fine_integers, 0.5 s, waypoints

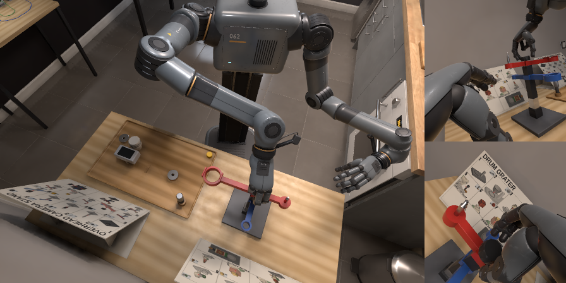R 599 43 292, 1 -2 -100, 100 -4 1, 52, tips 17 13 123, 27 82 125, 6 81 124, -13 42 61. L 494 353 209, 15 -73 -67, -68 41 -61, 96, tips 17 13 122, 29 -106 123, 6 -107 125, -18 -107 121. Base. Camera 841 -93 976, -51 -3 -86, -8 100 1
59893,4333,29212,22546,21610,-99,5239,1707,1263,12347,2674,8184,12465,560,8120,12425,-1337,4173,6069,49435,35330,20870,10886,-24928,11912,9600,1687,1268,12195,2906,-10601,12348,560,-10693,12458,-1799,-10700,12100,0,0,0

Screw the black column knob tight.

60036,4267,29176,10985,29210,105,5320,1668,1090,12340,2649,8121,12466,560,8110,12419,-1337,4073,6569,49450,35333,20856,10892,-24929,11902,9600,1684,1266,12195,2906,-10601,12348,560,-10693,12459,-1799,-10701,12100,-16,-6,1
